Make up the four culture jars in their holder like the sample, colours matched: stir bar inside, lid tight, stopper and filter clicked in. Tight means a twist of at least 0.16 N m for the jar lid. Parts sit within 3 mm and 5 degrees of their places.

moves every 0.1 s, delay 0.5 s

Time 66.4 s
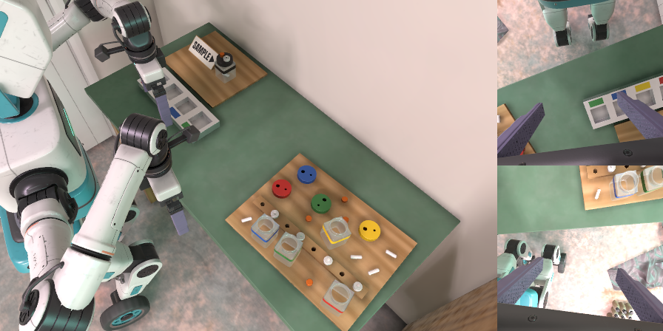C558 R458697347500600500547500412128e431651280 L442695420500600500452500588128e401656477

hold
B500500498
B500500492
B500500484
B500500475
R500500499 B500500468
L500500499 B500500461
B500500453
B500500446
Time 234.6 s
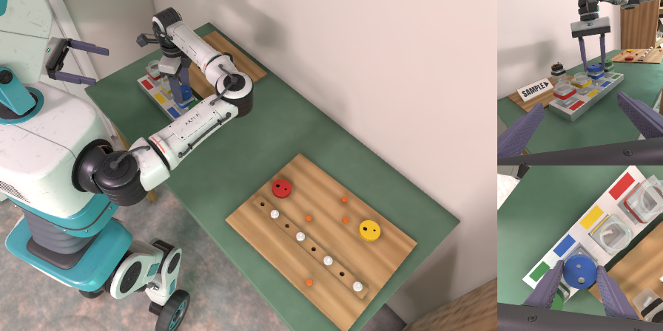C558 R449729462500600500531500595056e494665402 L383721485597521490490500400128e266680443

R500501500500500500510
hold
hold
hold
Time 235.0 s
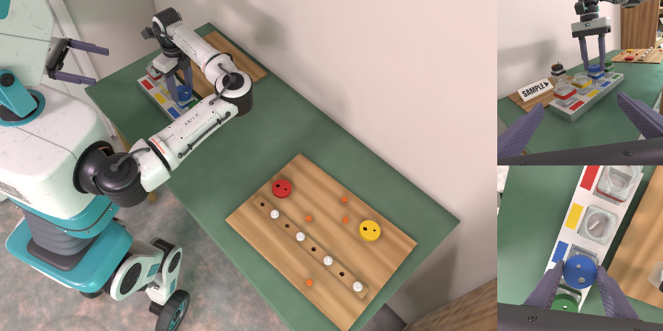C558 R449729463500600500560500580056e494664402 L383721485597521490490500400128e266681443

hold
hold
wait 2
R500500500500490500500
R500500500500479500500
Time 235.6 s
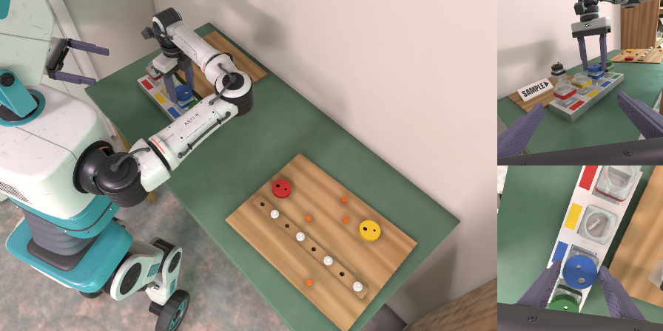C558 R449730463500600500560500580066e494664402 L383721485597521490490500400128e266681443

R500501500500469500500
R500501500500462500500
R500500500500456500500
R500500500500453500500
R500500500500452500500
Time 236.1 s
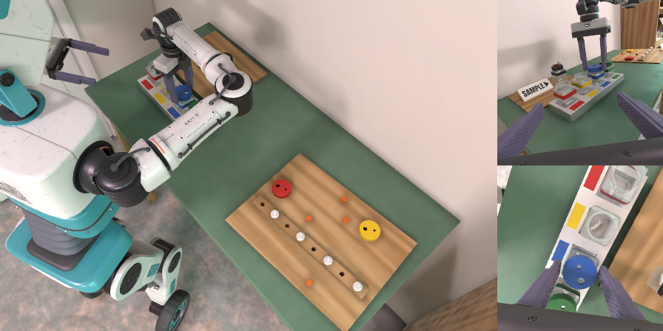C558 R449730463500600500551500586066e494664402 L383721485597521490490500400128e266681443

R500500500500452501500
R501500500500452501500
R501501500500452500500
R501501500500452500500
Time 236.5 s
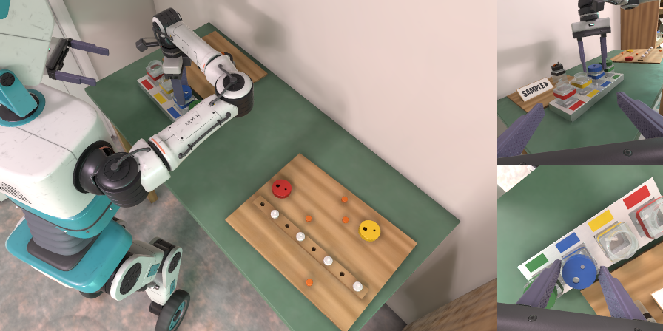C558 R449730463500600500485500599066e494665403 L383721485597521490490500400128e266681443

R500500501500452500500
R501499501501452500500
R500500500501452500500
R500500500500452500500
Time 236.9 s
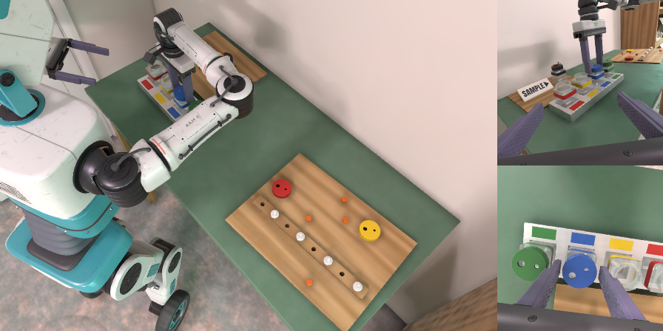C558 R450730463500600500429500571066e494666402 L383721485597521490490500400128e266681443

R500500500500452500500
R500500500500452500500
R500500499500452500500
R500500500500452500500
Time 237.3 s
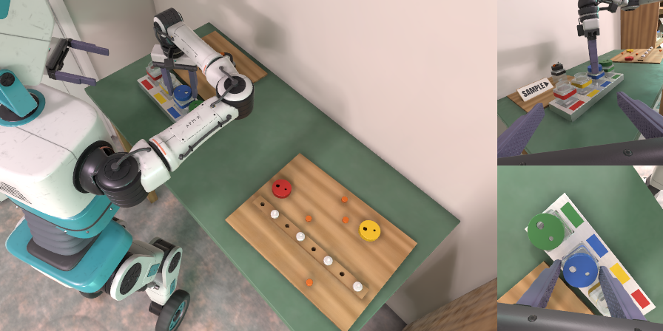C558 R450730463500600500400500505066e494667402 L383721485597521490490500400128e266681443

R500500500500452500500e500497500
R500500500500452500500
R500500500500452500500
R500500499500454500500
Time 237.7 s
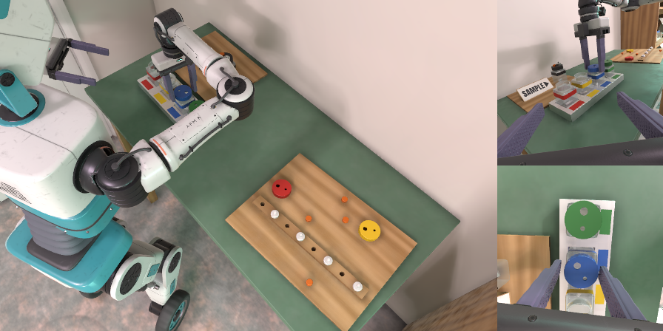C558 R450730463500600500422500438066e494668402 L383721485597521490490500400128e266681443

R500500500500457500500
R500500500500465500500
R500500501500475500500
R500500500500486500500
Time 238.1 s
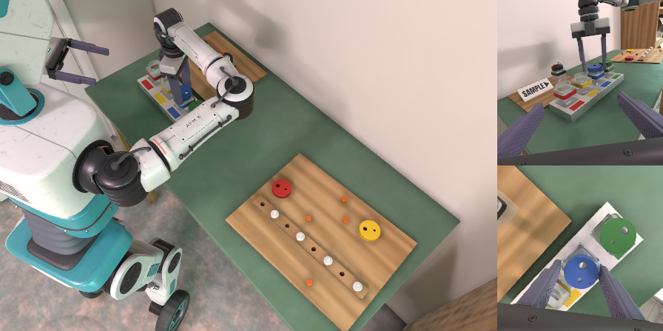C558 R450730463500600500483500401066e495667402 L383721485597521490490500400128e266680443

hold
hold
hold
R500500501500501500497
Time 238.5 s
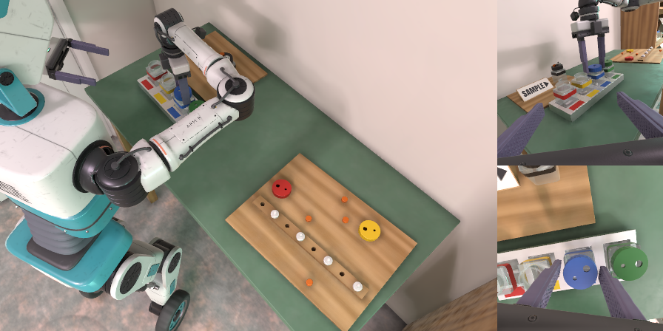C558 R450730463500600500541500409066e495668402 L383721485597521490490500400128e266681443

hold
hold
hold
hold
R500500500500500500497
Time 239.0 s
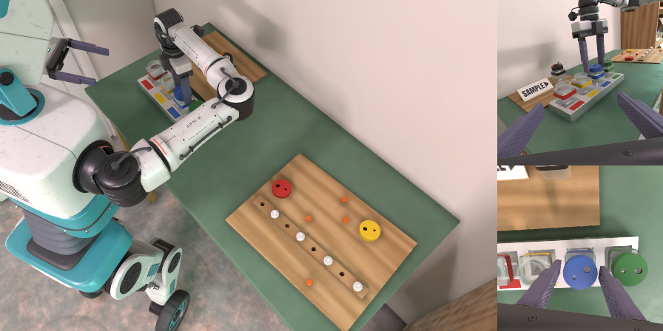C558 R450730462500600500548500412066e495668402 L383721485597521490490500400128e266681443

hold
R500500500500500500497
hold
R500500500500500500497
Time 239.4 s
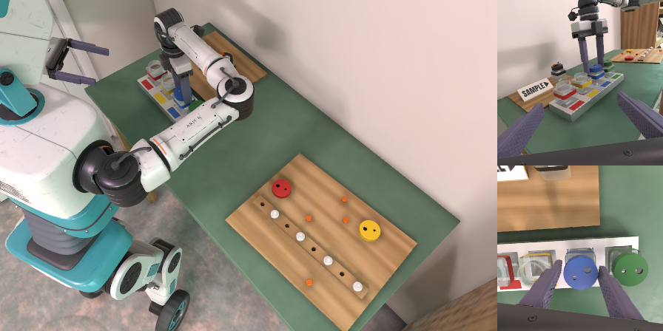C558 R450730463500600500547500412063e494668402 L383721485597521490490500400128e266681443

hold
R500500500500500500497
hold
hold
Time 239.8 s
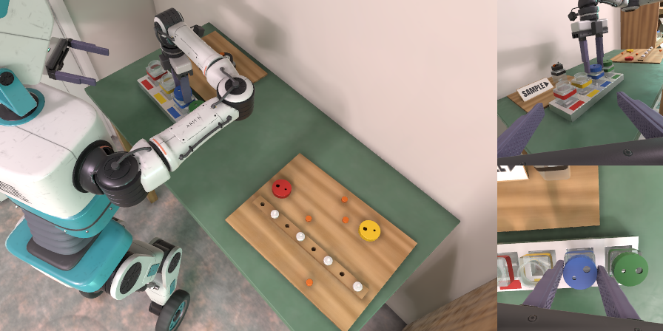C558 R450730463500600500547500412057e494668402 L383721485597521490490500400128e266681443

R500500500500507500500
R500500500500517500500
R499500500500526500500
R499500500500532500500
R499501500500536500500
R500501500500539500500
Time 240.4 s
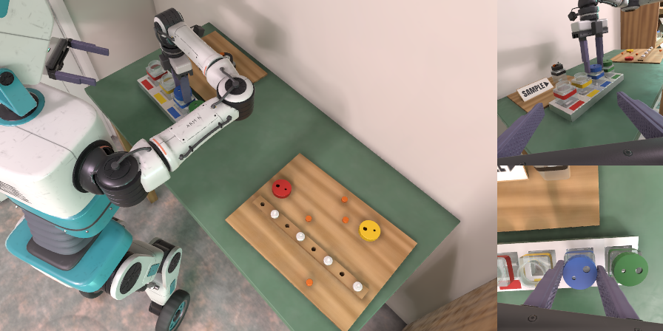C558 R450730463500600500547500412056e494668402 L383721485597521490490500400128e266681443

R500500500500540500500
R500500500500539500500
R499500500500539500500
R499500500501540500500
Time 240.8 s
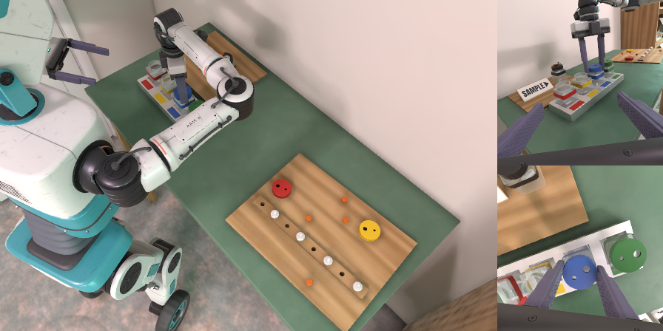C558 R450730463500600500513500401056e494668402 L383721485597521490490500400128e266681443

R500501500501540500500e501497499
R501501501500539501500e500496499
R501501501500539501500
R500501500500540500500
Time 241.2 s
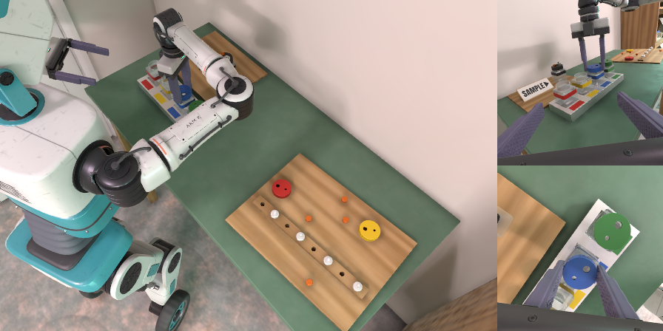C558 R450730462500600500456500410056e494668403 L383721485597521490490500400128e266681443

R500501500500540500500
R500501500500539500500
R500501500500539500500
R500501500500540500500
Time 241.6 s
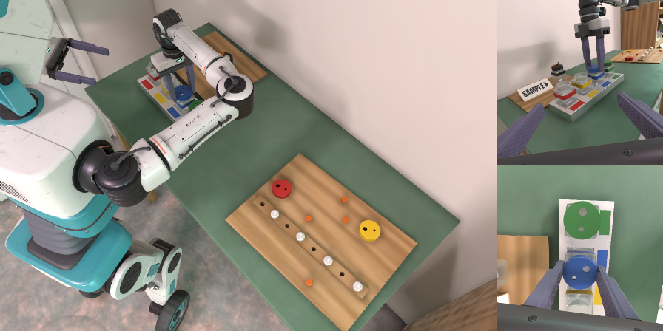C558 R450730462500600500413500451056e494666402 L383721485597521490490500400128e266681443

R500500500500540500500
R501500500500539500500
R501501500500538500500
R501501500500536499500
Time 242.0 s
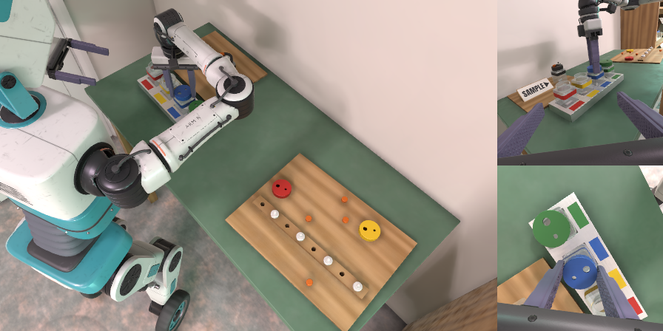C558 R450730462500600500400500509056e494666402 L383721485597521490490500400128e265682443

R501501501500529499500
R501500501500521500500
R501500501500512500500
hold
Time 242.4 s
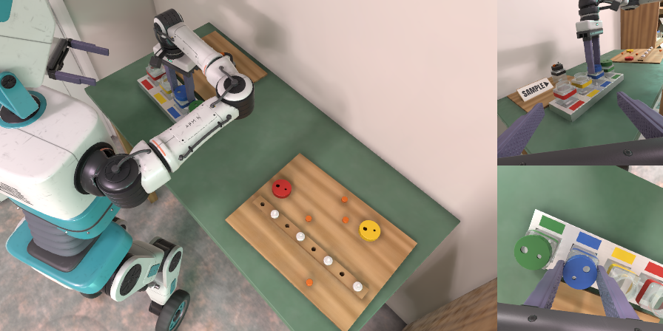C558 R450730462499600500427500569056e495666402 L383721485597521490490500400128e265682443

hold
R500500501500503500500
R500500501500506500500
R501500500501509500500
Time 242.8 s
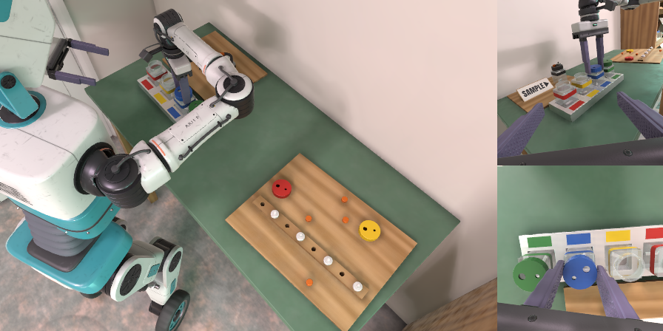C558 R450730462500600500457500590056e494666402 L383721485597521490490500400128e265682443

R501500500501512499500
R500500501500514499500
R499501501500515500500
R499501500500516500500
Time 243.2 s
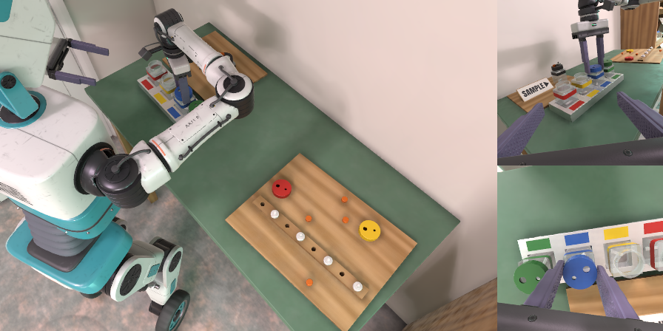C558 R450730462500600499462500593056e494666402 L383721485597521490490500400128e265682443

R500501500500515500500
R499501500500514500500
R499501500501512500500
R499500500501507500500
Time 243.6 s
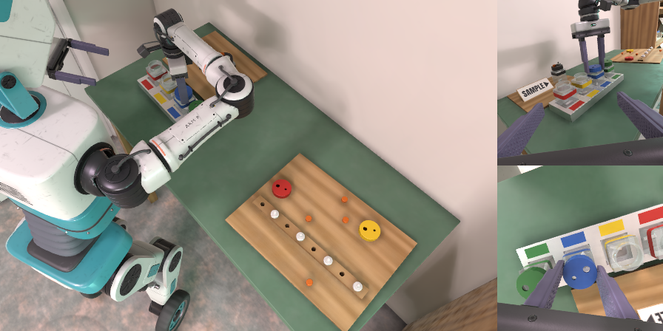C558 R450730462500600500478500598056e494666402 L383721485597521490490500400128e265682443

hold
hold
R500500500500504500500
R500500500500507500500
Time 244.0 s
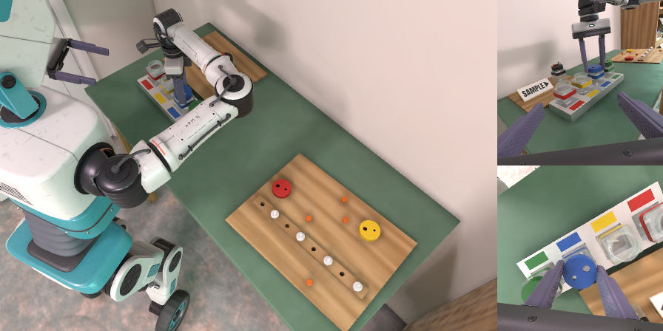C558 R450730462500600500500500600056e494666402 L383721485597521490490500400128e265682443

R500500500500510500500
R500500500500512500500
R500500500500512500500
R501499500500512500500
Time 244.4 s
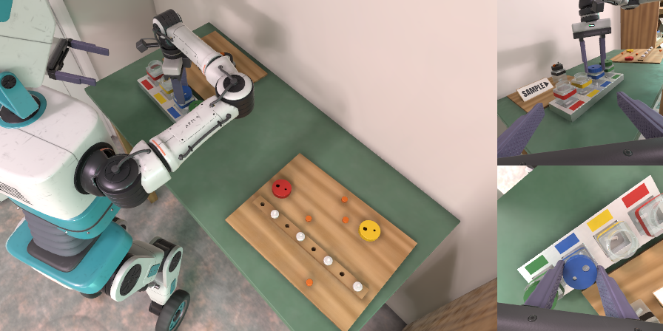C558 R449730462500600500506500600055e494666402 L383721485597521490490500400128e265682443

R501499500500508500500
hold
hold
hold
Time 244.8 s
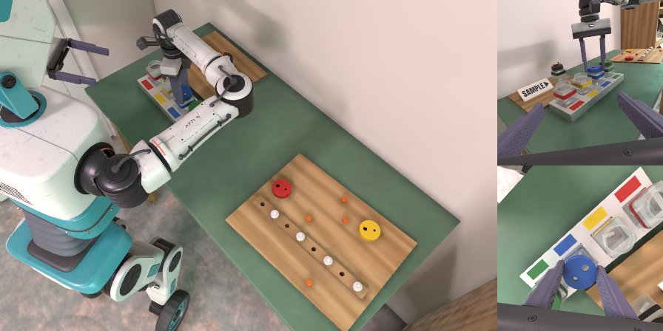C558 R449730462500600500522500598055e494665402 L383721485597521490490500400128e265682443

hold
hold
hold
R501499500
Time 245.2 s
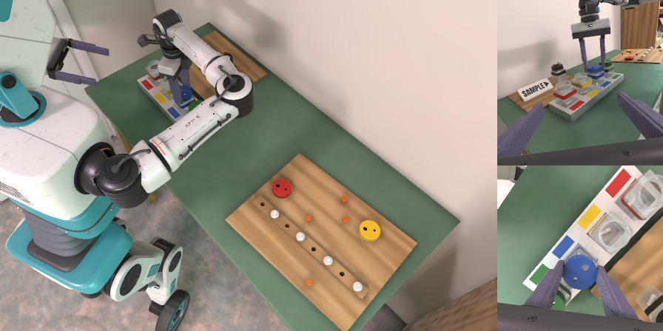C558 R449730462500600500530500595055e494665402 L383721485597521490490500400128e265682443

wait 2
R501499500500504500500
R501499500500507500500
R501500499500510500500
R500500499500513500500
R499500499500514500500
R500500500500512500500
R499500500500508500500
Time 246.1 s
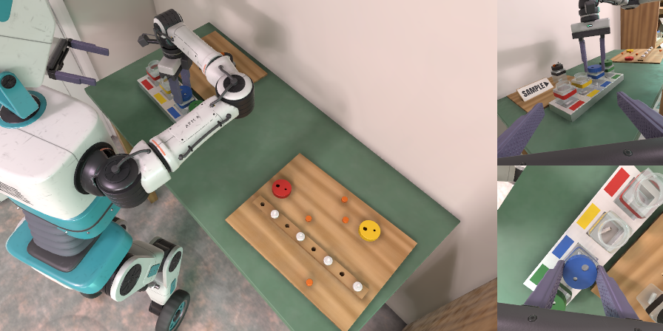C558 R450730462500600500533500594055e494665402 L383721485597521490490500400128e265682443

R500500500500504500507
hold
hold
hold
